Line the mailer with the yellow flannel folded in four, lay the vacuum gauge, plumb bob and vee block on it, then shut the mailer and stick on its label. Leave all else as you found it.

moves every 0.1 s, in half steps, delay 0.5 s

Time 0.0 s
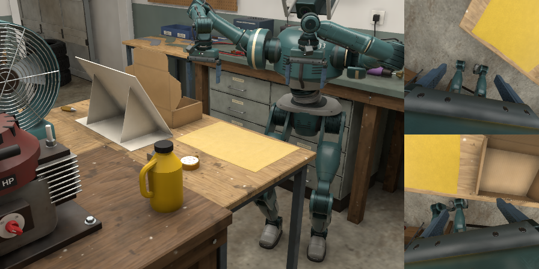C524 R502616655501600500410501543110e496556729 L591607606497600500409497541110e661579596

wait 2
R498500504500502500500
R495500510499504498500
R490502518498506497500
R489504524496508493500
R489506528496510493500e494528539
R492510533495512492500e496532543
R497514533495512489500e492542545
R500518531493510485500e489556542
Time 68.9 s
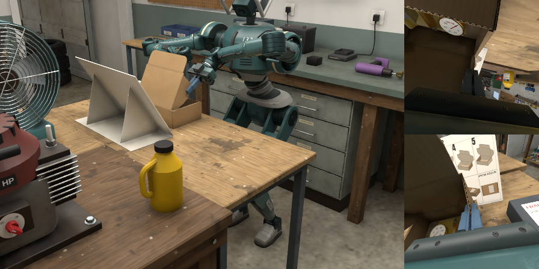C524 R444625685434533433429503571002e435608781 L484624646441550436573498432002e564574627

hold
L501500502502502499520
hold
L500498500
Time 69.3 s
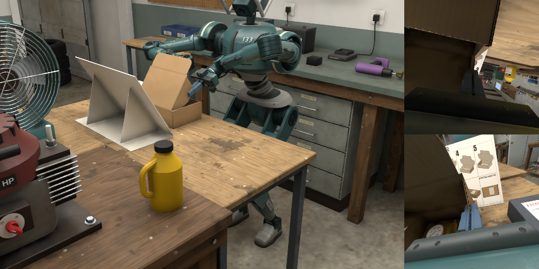C524 R445627686432523430428502570002e436612783 L486627647437540433572498431002e562577627

L500496500
L508486507510498493500
L518474514517498483500
L525460524522500476500
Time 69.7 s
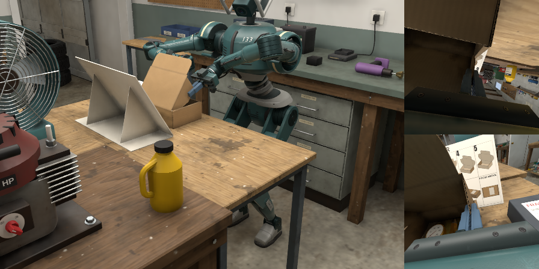C524 R445627686433522430428502569002e436612783 L486627647437540434572498430008e562577627

L527454530525502474500
L526450533523506471500
L523448535518512470500
L515450534510522473500e524464509
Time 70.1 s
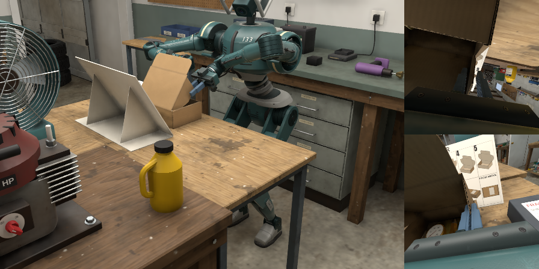C524 R445627686433522430428502569002e436612783 L486626648438543435572498430022e563576627

L508452531502530476500e521466512
L505452531496534478500
L504452532495534479500
L504454532496534478500
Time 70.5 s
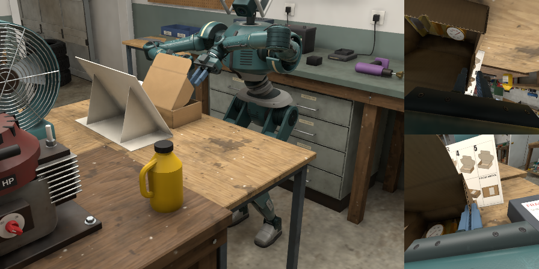C524 R445627686433522430428502569002e436612783 L492616653447564444570497429022e570568627

L502454530496534478500
L493460525496534478500
L481466519495534479540
L465476510495534479540
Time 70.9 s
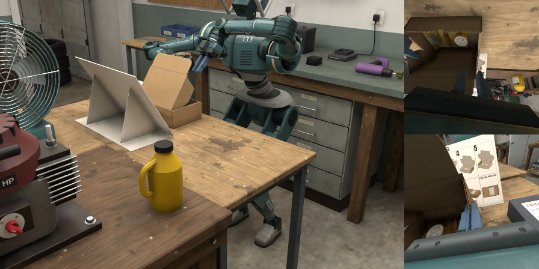C524 R445627686433522430428502569002e436612783 L494606660450575456554487417022e574561629

L453482507495534479540
L445486503496534478540
L444486501496534478540
L444486499495534479540
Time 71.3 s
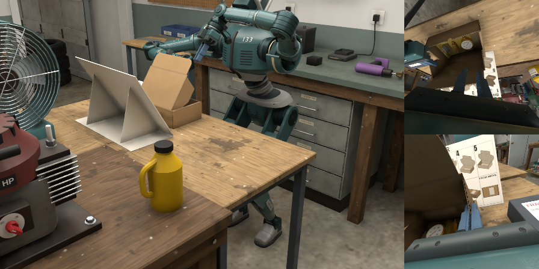C524 R445627686433522430428502569002e436612783 L494596667453581466529478407022e574558631

L446484500495534479540
L446484500495534479533
L446484500495534479500
L446484500495534479500
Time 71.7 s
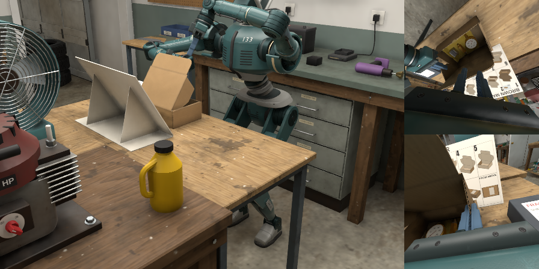C524 R445627686433522430428502569002e436612783 L485592669459587474501472404024e566557635

L444486499495534479500
L445500496495534479500
L448514493495534479500
L455534493496532481500
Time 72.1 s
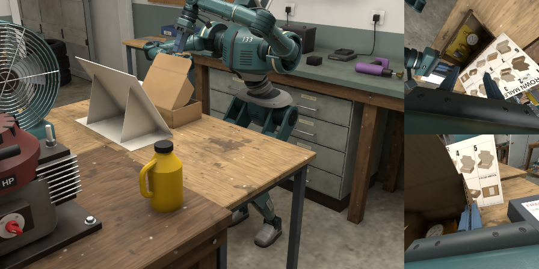C524 R445627686433522430428502569002e436612783 L473589669468593480473471408060e554558641

L466546495497526485500
L493550508502516489500
L519546523507506490500
L529548526512500486500
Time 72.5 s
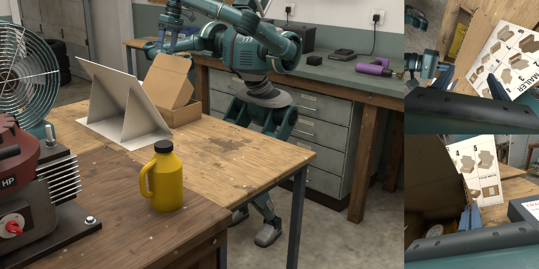C524 R445627686433522430428502569002e436612783 L461587669479596484447475419075e541559653

L526554525515500484500
L517560517519500481500
L510564510519500481500
R496494498 L502560503516500481500
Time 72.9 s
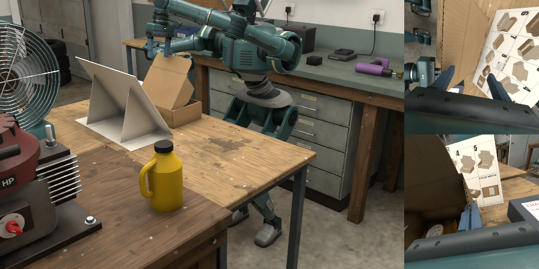C524 R445627686433522430428502569002e436612783 L455595669488598486430482431075e532564660

L497552500515500484500
L496534498
L498518497503500498500
L499506498
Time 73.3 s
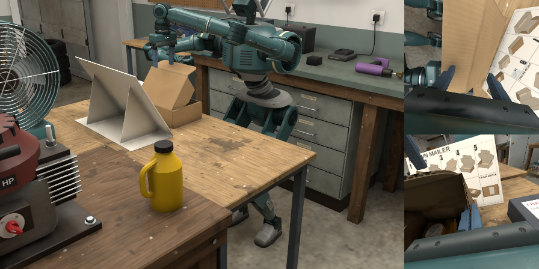C524 R446628686433522429428502569002e436613783 L459605673498600497429496429074e532570656

hold
R497496500500502500520
hold
hold
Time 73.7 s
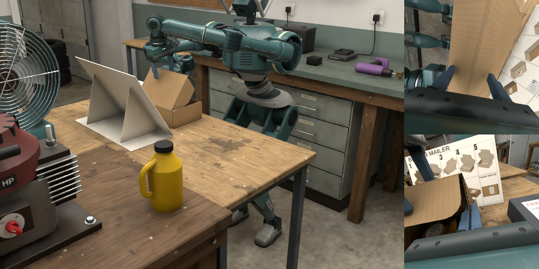C524 R445628686433523430428502569002e436612783 L460615673509599507430511430075e528576658

hold
R501502502
R508504507508500494500
R514508512518500484500e495478496
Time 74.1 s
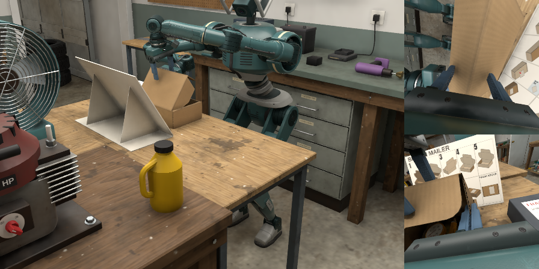C524 R445627686433524430428502569004e436612783 L460615673509599508429512430075e527577659

R517508517523500478500
R520510520527500473500
R519512523529500472500
R521512522529500472500
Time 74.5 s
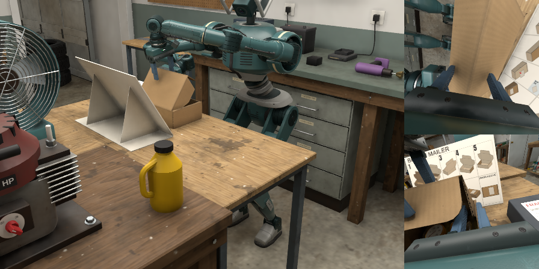C524 R445627686432523430428502570022e435612783 L460615673509599507429512430075e527577658

R521512522529502472500
R518510524529500472500
R494508539521500477500
R463504552514496485478
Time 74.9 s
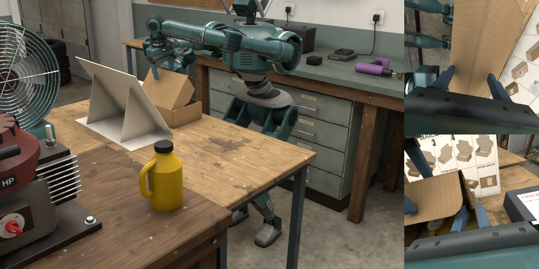C524 R449629690437543435429501570022e435607783 L460615673509599507429512430075e528577658

R448502541508482491500
R445498520506468495500
R448496503505462496500
R450494497505460496500
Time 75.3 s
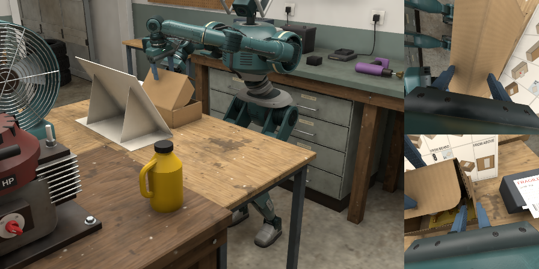C524 R453631695448567447429501570022e434604781 L460615673509599508429512430075e527577658

R454496491502460496500
R457496489502460496500
R462498478503460498500
R466500470503460498500e491498477
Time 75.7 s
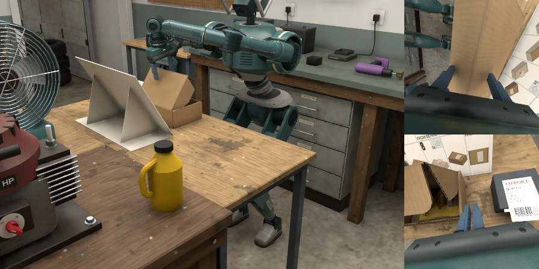C524 R444631703460575447421502562002e438601800 L460615673509599507429512430075e528577658

R471502464503460498500e486496463
R470500462503460498500
R472502461505460496500
R472502461505460496500
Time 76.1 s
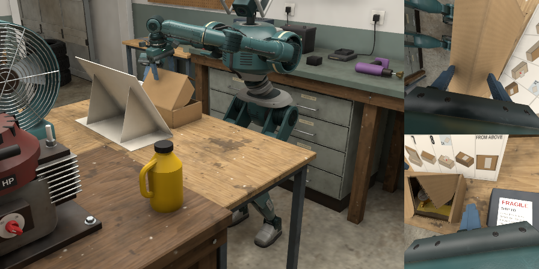C524 R434630701481577439406503533000e440600808 L460615673509599507429512430075e528577658

R472502461503458498500
R471502464503460498500
R470504465503460498500
R470502465503460498500
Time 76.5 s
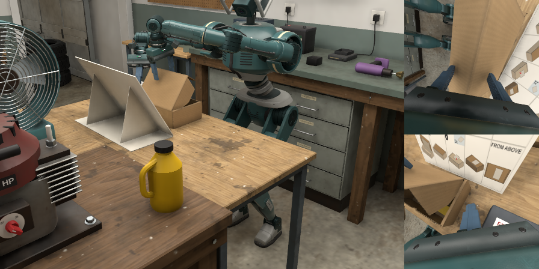C524 R428630695498579438401505509000e438600802 L460615673509599507429512430075e528577658

R474502462503460498500
R484502457503460498500
R501506447505460496500
R519508439505462496500
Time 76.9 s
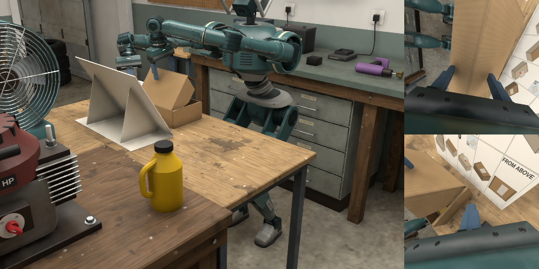C524 R422630687518580443402508480000e435602788 L460615673509599507429512430075e528577658

R536510431503462498500
R547514429503464498500
R556536431504470499500
R557554443503480500500
